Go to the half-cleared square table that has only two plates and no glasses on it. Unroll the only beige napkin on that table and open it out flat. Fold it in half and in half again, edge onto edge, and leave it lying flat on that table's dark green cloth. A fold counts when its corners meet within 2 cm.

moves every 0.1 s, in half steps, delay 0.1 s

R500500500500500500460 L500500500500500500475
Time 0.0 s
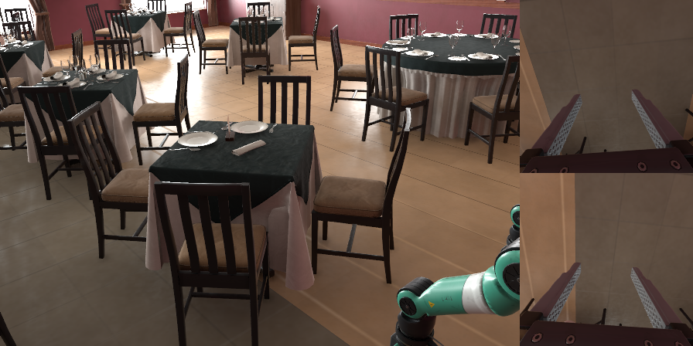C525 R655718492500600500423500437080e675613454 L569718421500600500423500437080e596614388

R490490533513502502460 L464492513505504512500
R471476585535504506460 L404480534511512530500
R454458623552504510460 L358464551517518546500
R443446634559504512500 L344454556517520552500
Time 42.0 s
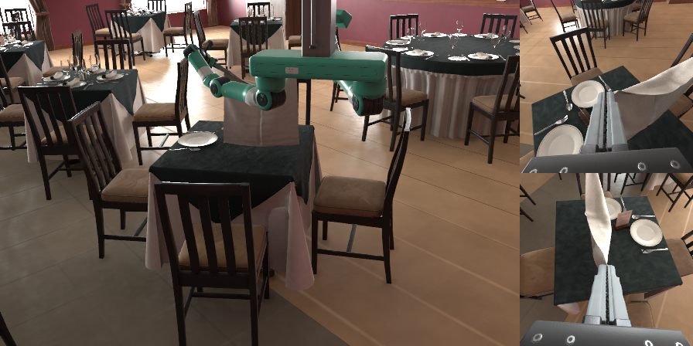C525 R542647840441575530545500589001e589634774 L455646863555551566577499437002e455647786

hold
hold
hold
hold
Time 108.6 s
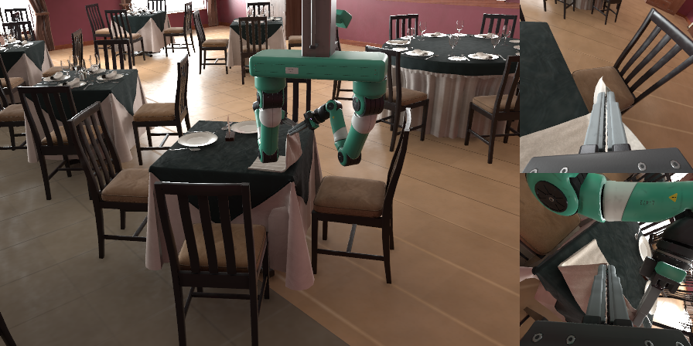C525 R532707788423557529474431567001e594714731 L542711826568557547571464440002e506718756

R480514502512490495500 L480514504492492494500
R460528503522482491500 L458526510484484488500
R442544506532474488500 L441538515477480483500
R436550506535474488500 L435542517475478484500
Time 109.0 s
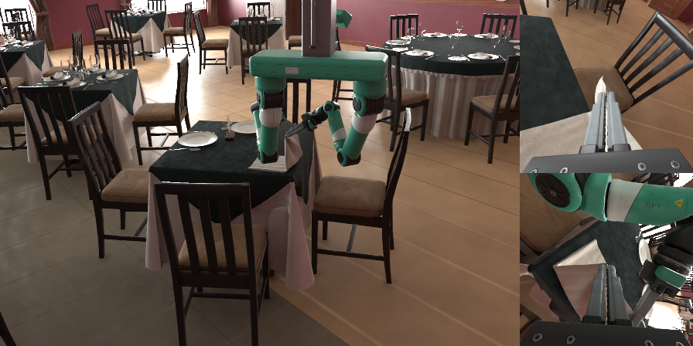C525 R528710789423557528468427561001e593715731 L539714827568556547572458445002e505719755

R434556510536474487500 L435548517474478483500
R434560513536474487500 L435552520474478483500
R432564517536474487500 L435556520474480483500
R432568520536476489500 L435556523474482486500
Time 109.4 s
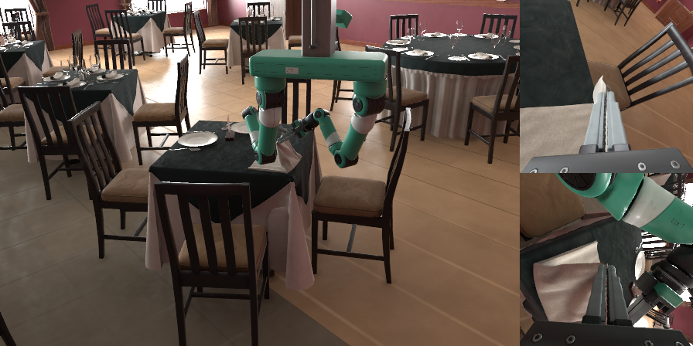C525 R517719791423558528454420539001e590715729 L528722830568556547573443461002e502719754

R434570522533480489500 L436558522474482486500
R434570522532482491500 L439560522475484487500
R437566519529484490500 L442558519477486489500
R441562518526486490500 L447556518479488489500
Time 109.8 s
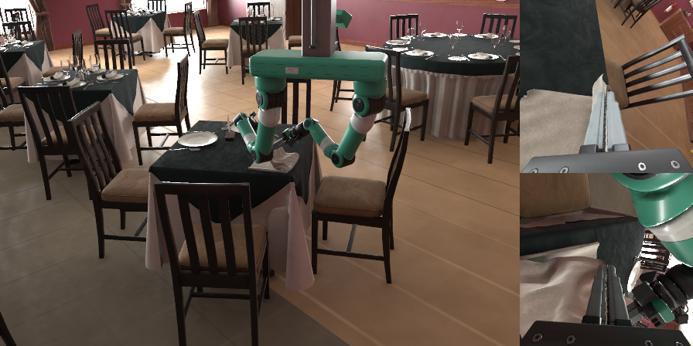C525 R506731794423557530446418518001e586714728 L517732834569557545570432477002e499718756

R445558517522490491500 L451554517481490490500
R448556517520492493500 L452554516482492492500
R450558515517494493500 L454554517483494493500
R452554516517496493500 L455552516483494493500
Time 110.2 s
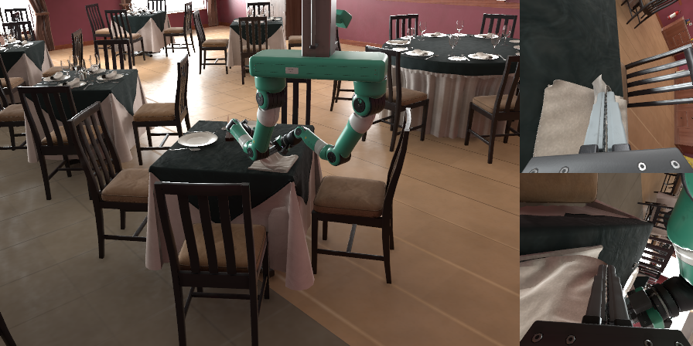C525 R497741797424557532441419504001e582712730 L509741836571557542567426488002e495716759

R465538509 L468536512
L481520506
R494506500
L500502500
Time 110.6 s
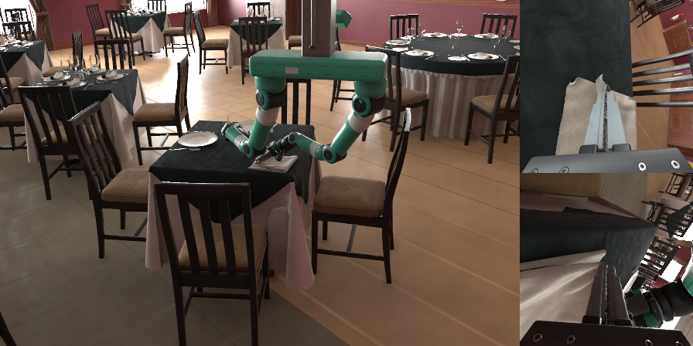C525 R491747799425557535439421498001e577710731 L504747838571558540565424494002e491713763

hold
hold
R489510502501500499500 L490508504499500499500
R477518507 L480518507496500498500
R468526509504502499500 L470526511495500497500
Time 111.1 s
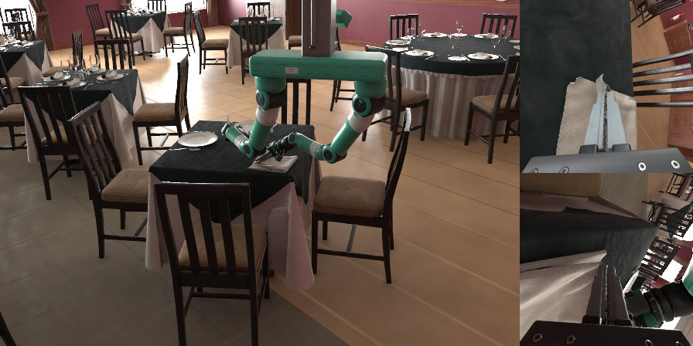C525 R491747799426557535439421498001e577710731 L504747838571558540565424494002e491713763

R467528511 L468528512
R471528507504502499500 L472530511496500498500
R476526506504502499500 L477528510496498498500
R484520503 L484520506
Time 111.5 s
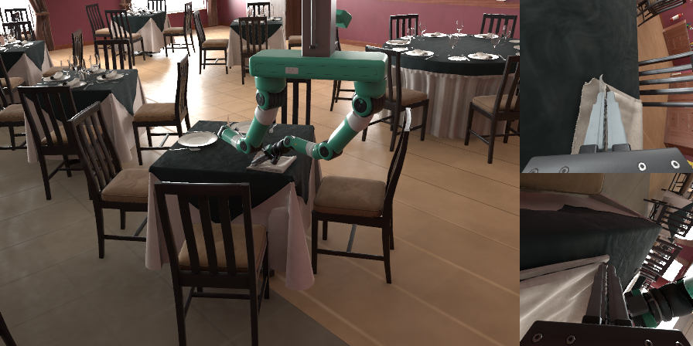C525 R486751801426556537438421497001e573706734 L499751840572558538564423496002e486710767

hold
hold
hold
hold
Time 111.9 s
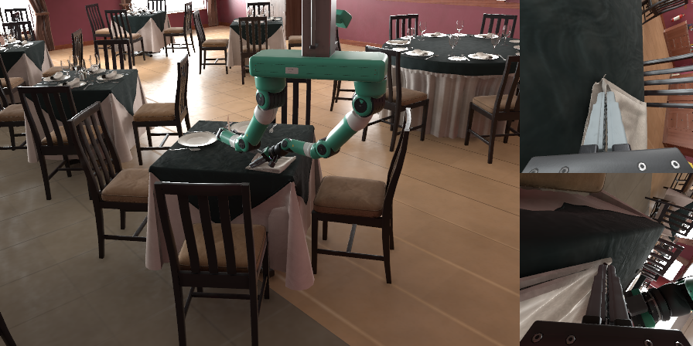C525 R484754801427556539438422496001e571705735 L497754840572558537563423498002e485708769

R496496498499500499514 L504496502500502500515
R494494500499500499512 L507492502
R492492500 L507490502
R493494501
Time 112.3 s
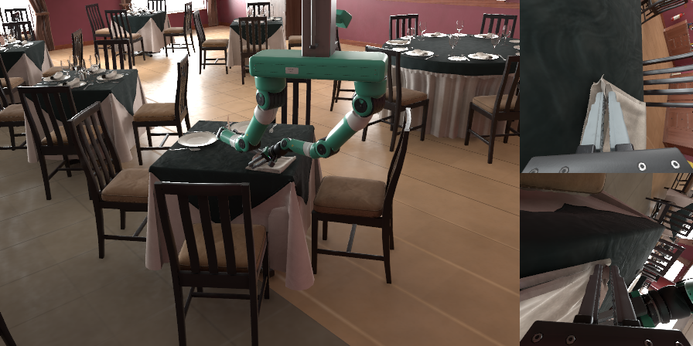C525 R483753801427557538437422497013e570704735 L497753841572558537563423497013e485708769

R489496502501500501500 L497496500
R481498503 L490498501
R474500507503502503500 L480500504
R470500508501502504500 L473500505
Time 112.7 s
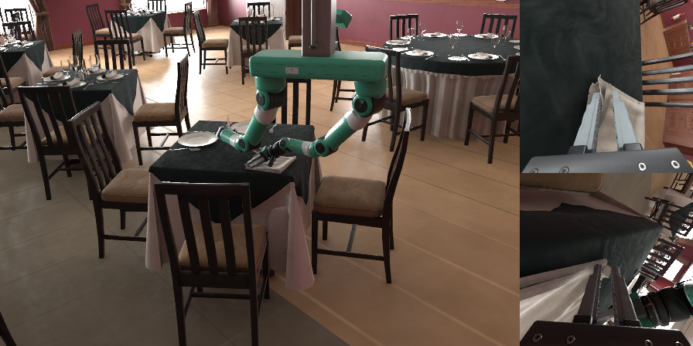C525 R481753801427556539438422496013e569703736 L497752841573558537563423497017e485708769

R467498508502502506500 L468498507
R470492508502504506505 L467494505501500501505
R474480507500506508500 L471484504504502504500
R481466506494506508507 L477470501508506506506
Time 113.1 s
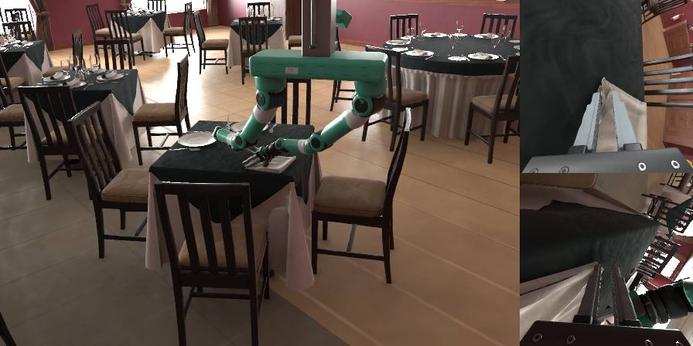C525 R476752803426553541440420496013e564698738 L492752842573558537563423497017e481705771

R490450501484510512500 L484454500515512508500
R502440496475514514504 L489444497523516511510
R512440492468518515500 L493442495529520514500
R521446487465518515505 L496446493530522516504
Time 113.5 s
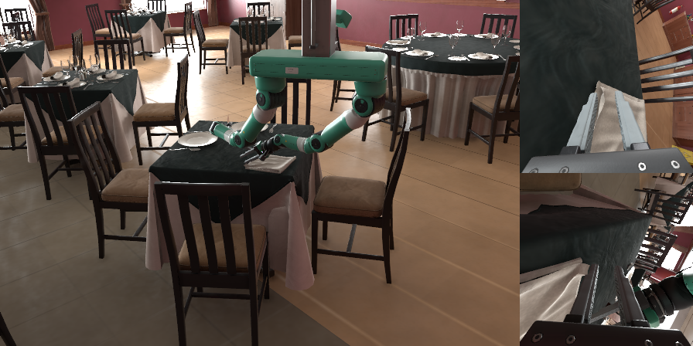C525 R474744803425552540446416508024e564699738 L489744842572558538567427485027e480704771

R526452485462518515500 L500454494530522516500
R531458483461518513505 L500458497530522516504
R534464484460518512500 L502462496532522517500
R534470481461516510500 L503466495530520516500
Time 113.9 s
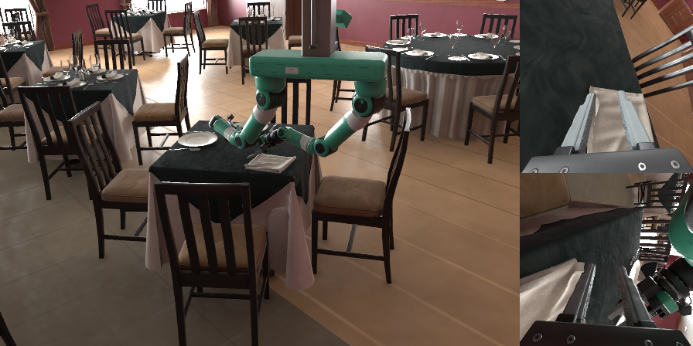C525 R479736800425554537455416531034e568703735 L489737841571559539570438465035e480706770

R525480486471512507500 L502476496521514511500
hold
hold
hold
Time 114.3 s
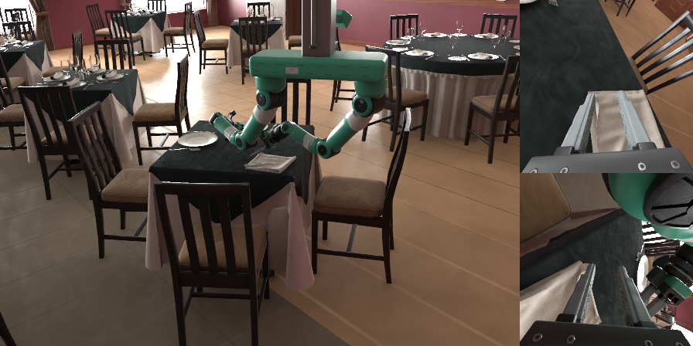C525 R483733798425557533461421547034e571705735 L489733840570559541571447453035e481706769

hold
R516498497488508505500 L493498501503502500500
R532496493475516508505 L484496500504504502504
R546494491465524512500 L477496501504504502500
R549494492462526512500 L474496501504504502500
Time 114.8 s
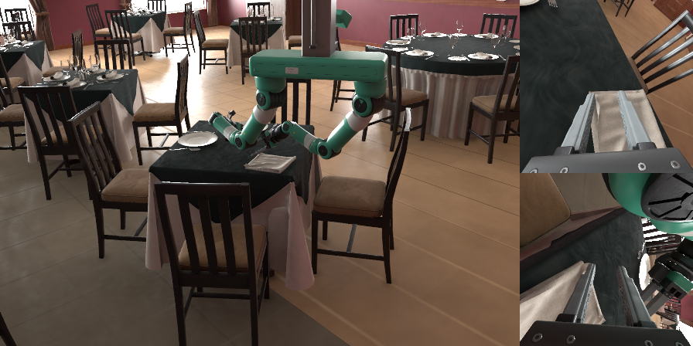C525 R485732798425557533464423552034e572706734 L488733840571558540571448452035e480706769

R550494490462528512500 L474496501504504502500
R550494490462528512500 L474496501503506503500
R550494490462528512500 L474496501503506503500
R550494490461528513500 L473496503503506503500
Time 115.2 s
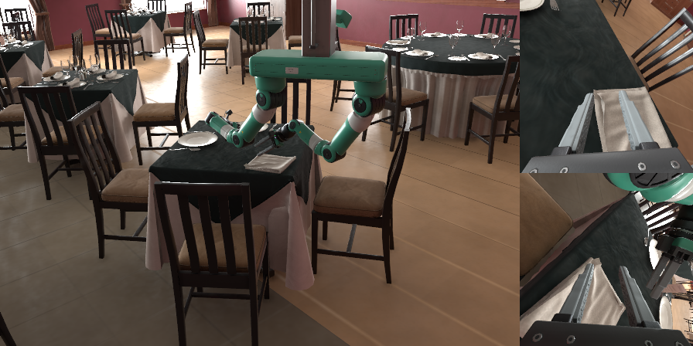C525 R493731796426559532479434572039e577710732 L484732841571558540570450449039e477703771

R550494490462528512500 L473494503504504502500
R550494490462528512500 L474494501504504502500
R550494490462528512500 L474494501504504502500
R550494490462528512500 L474496501504506502500
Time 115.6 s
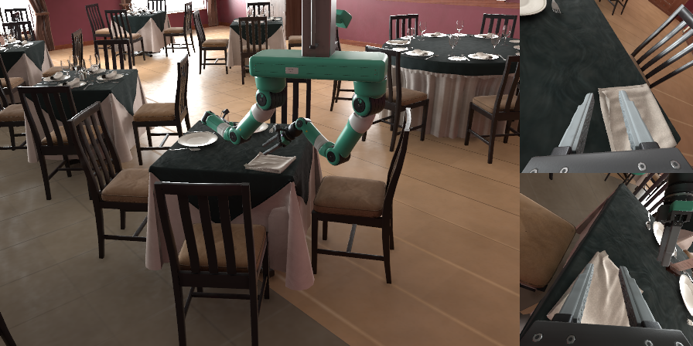C525 R502730795427560531497451587039e582712730 L479731841572558539568452446039e474700773

R550494490462528512500 L474496501503506503500
R546496491464528511500 L474496501503506503500
R532496493474520507500
hold
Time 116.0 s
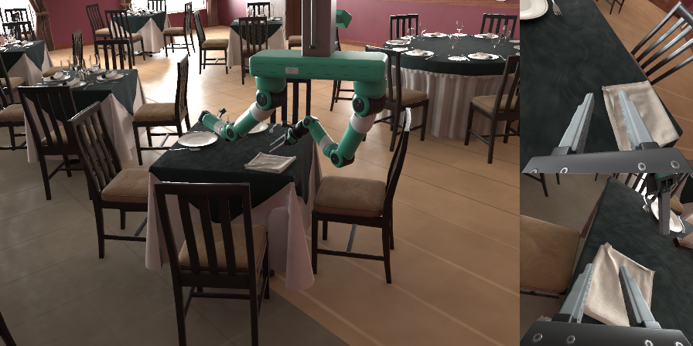C525 R510729793427562530515471595039e586714728 L475730841572558538567454442039e470696774

L497500500
R503500500
hold
hold
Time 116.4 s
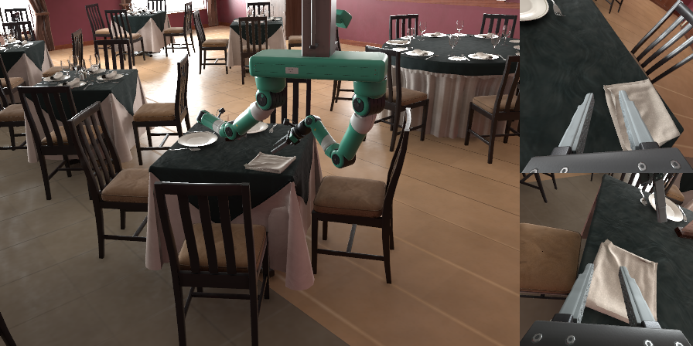C525 R512729792428562530519477595039e586714728 L474730841572558537567454441039e469695775

L503508500492490491503
L507518499483482483496
L511524498476474479500
L513526499473472476494
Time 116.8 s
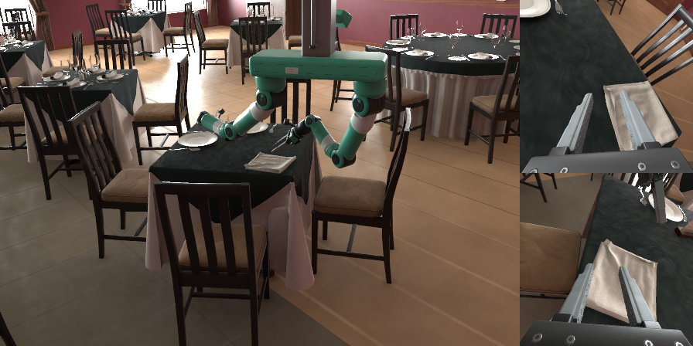C525 R512729793428562530519477595039e587714728 L474731841573557538567450446039e469696774

L513526499473472476500
L511526498472474474497
L511526498472474474500
L511526498472474474500
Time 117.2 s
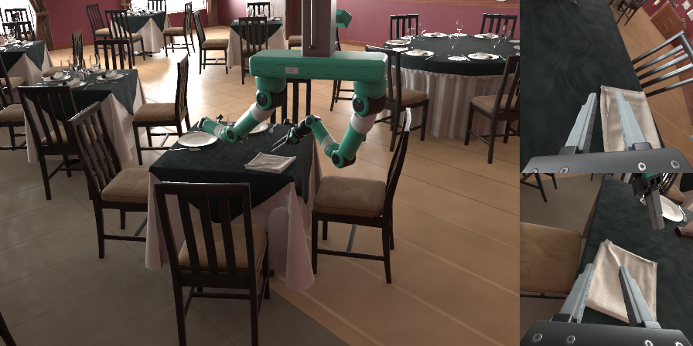C525 R512729793428562530519477595039e587714728 L477736841574553541566433466030e471698773

L513526499472474474500
L513526497472476474495
L514526498472476474500
L511526498472476474500
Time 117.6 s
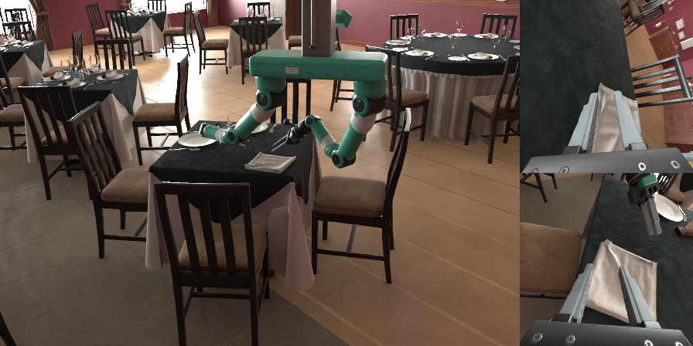C525 R512729793428562530519477595039e587714728 L479740841576548544558420487025e472700771

L511528498472476474500
L511526498470476473495
L514526498470478473500
L513524499472480474500
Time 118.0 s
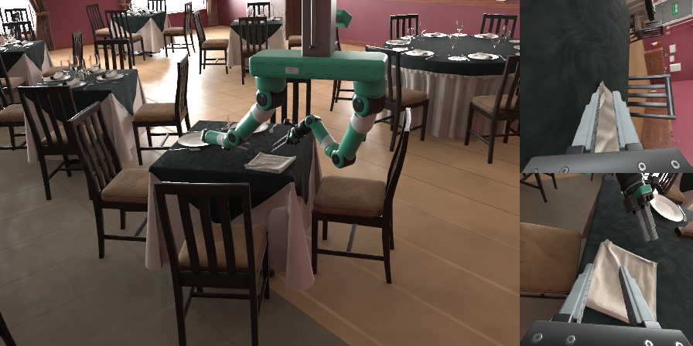C525 R512729793428562530519477595039e587714728 L481744840577544546546411508020e473701770

L509518498481486482500
hold
hold
hold
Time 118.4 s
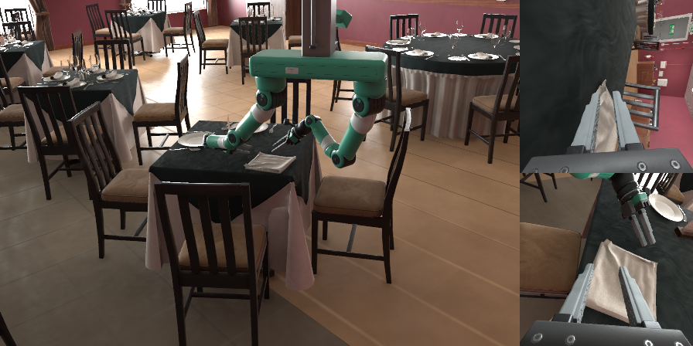C525 R512729793428562530519477595039e587714728 L482747840578541548533409523020e473701770

hold
L498496494508500512503
L494492487516502524496
L490488480522502534500
L490486477523504538491
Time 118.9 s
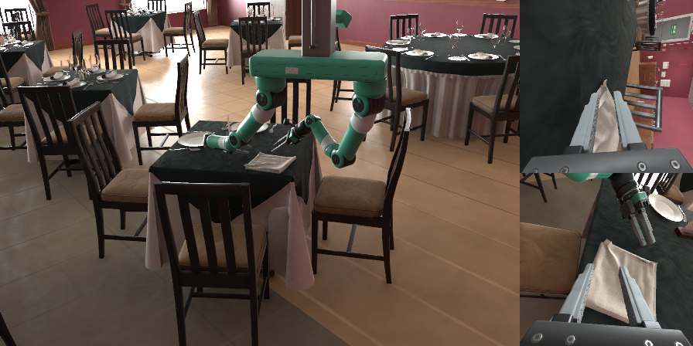C525 R512729793428562530519477595039e587714728 L482747839575543550538410521023e475704767

L489486475523506538500
L489488475522508540500
L489490475520508538500
L489490475519508539496
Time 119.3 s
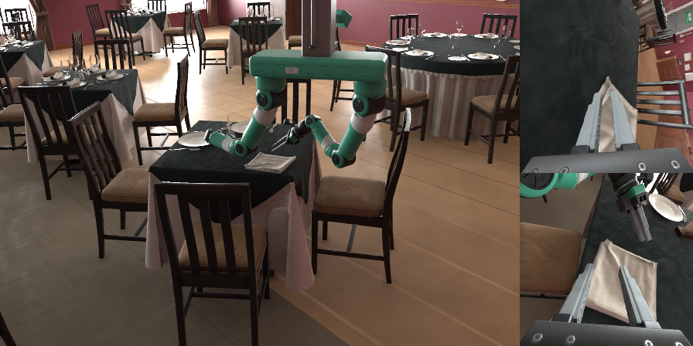C525 R512729793428563530519477595039e587714728 L480745835566552554558419508014e481711760

L489492472517510541500
L489492472517512541500
L488494471515514541500
L488496471513514539500
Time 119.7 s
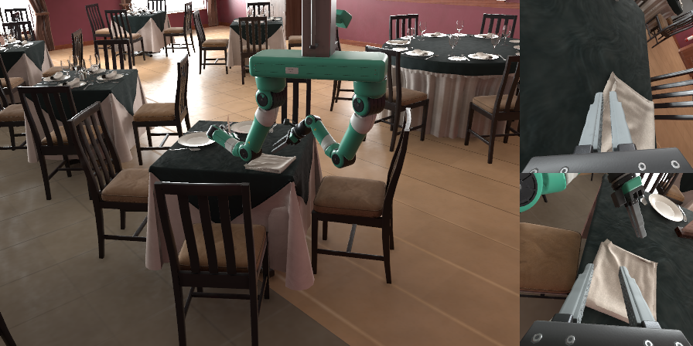C525 R512729793428563530519477595039e587714728 L478743831556561557575434496009e486715755

L488500468512514540500
L488500468512516540503
L488502465509518540503
L487504464507518542497
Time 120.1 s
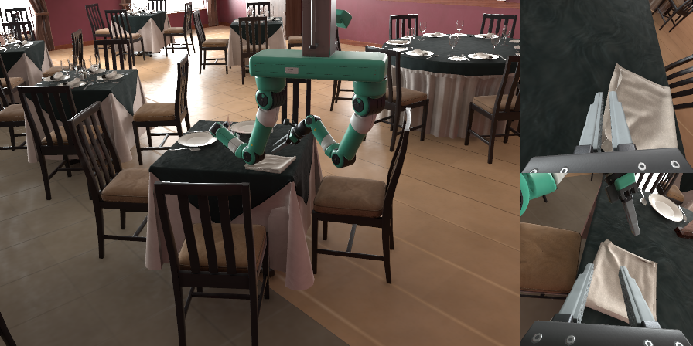C525 R512729793428562530519477595039e587714728 L476743826545568558588454485009e490717751

L487506461506520540500
L488508460505520541490
L488510460503522540500
L488512457502524538500
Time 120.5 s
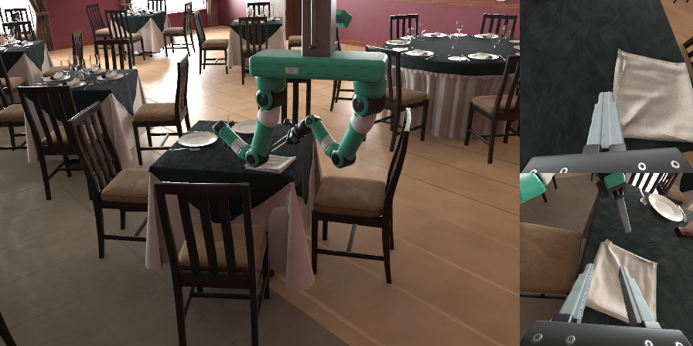C525 R512729793428562530519477595039e587714728 L474744819534575556594477474000e493719748

L489514454501524537500
L489516454499524535500
L491514465499518525500
hold
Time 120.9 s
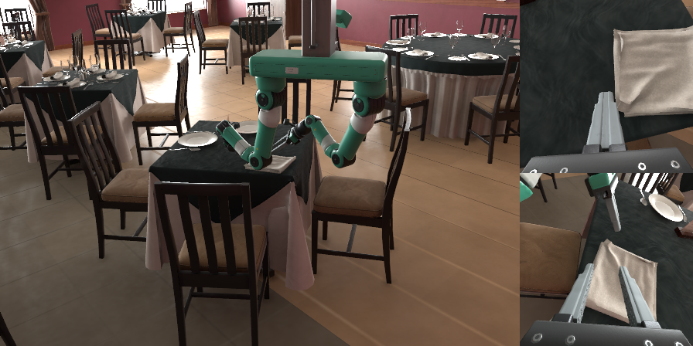C525 R512729793428562530519477595039e587714728 L472746812524581553592498461000e497720744

hold
hold
hold
L515510502
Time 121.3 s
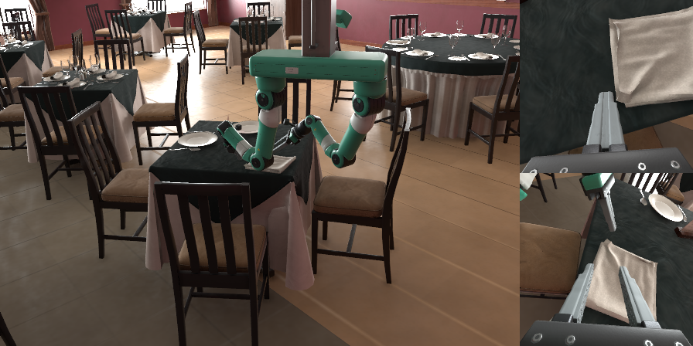C525 R512729793428562530519477595039e587714728 L471747809522583552590503457000e498720743

L528520504
L530532503
L521536503501500501500
L508538500
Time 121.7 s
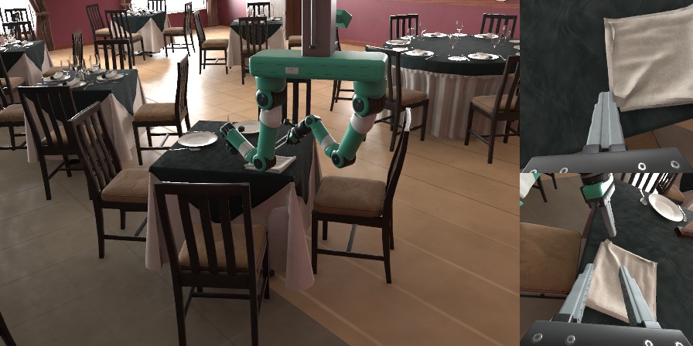C525 R512729793428563530519477595039e587714728 L475750810522583552590503457000e501721741

L503536497
L501526499
hold
L500506500
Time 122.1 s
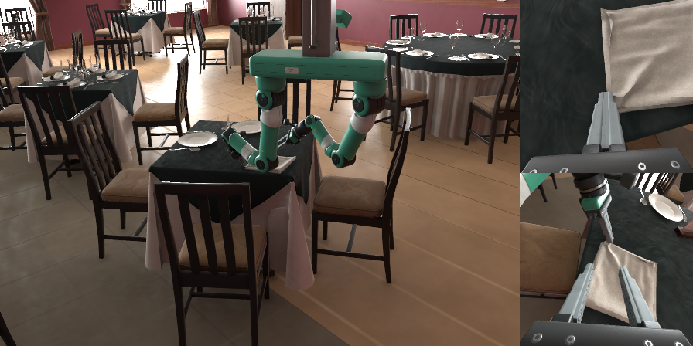C525 R512729793428562530519477595039e587714728 L475756810521583552590504457000e504721739

hold
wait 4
L500502500
hold
L500502497
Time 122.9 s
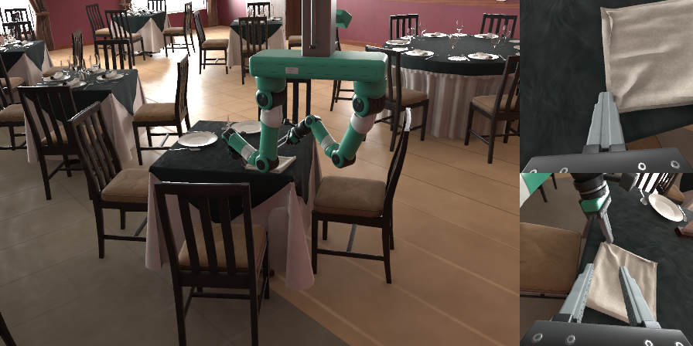C525 R512729793428562530519477595039e587714728 L475756810521583552590504457000e504721739

L500502494
L499502493
L500502492
L499502490
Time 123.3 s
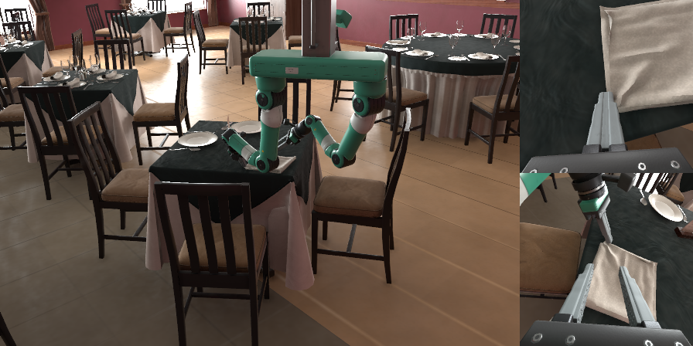C525 R512729793428562530519477595039e587714728 L475756809521583552590504457000e504721738

L499502490
L499502490
L499502490
L500502492
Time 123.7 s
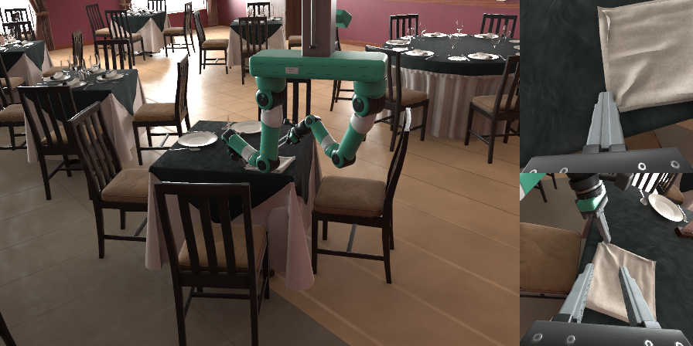C525 R512729793428562530519477595039e587714728 L475756808521582552590504457000e505722738

hold
hold
hold
R476520500493506507482
R449540500485514510468
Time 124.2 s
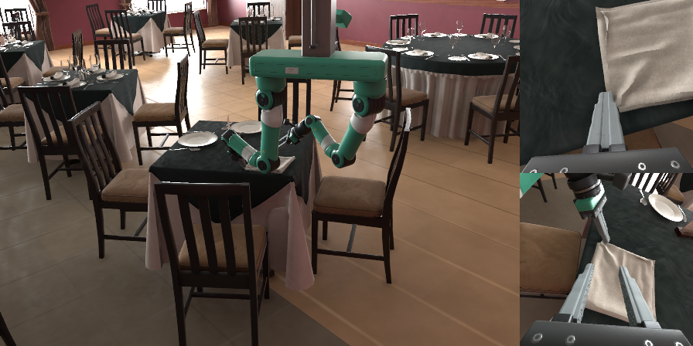C525 R512729793428562530519477595039e587714728 L475756807521582552590504457000e505722737

R425560500478522514500
R412566503476524516470
R409568506475526517500
R410566510476526516500
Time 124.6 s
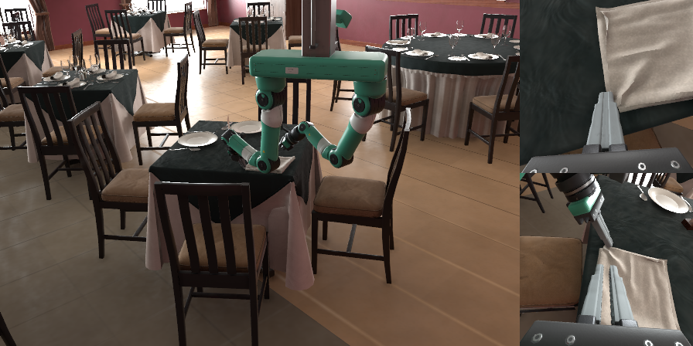C525 R502737793427561531530488595001e583714728 L475756807521582552590504457000e505722737

R420556509479524513500
R431544510484520512500
R444538509487516509500
R455540510490512506500
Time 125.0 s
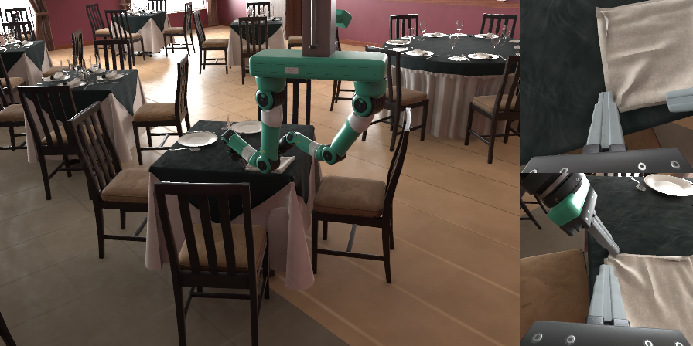C525 R488747795426559533542503591000e576710730 L475756807521583552590504457000e505722737

R468542507
R484542503497504503500
R494530500
R500516500
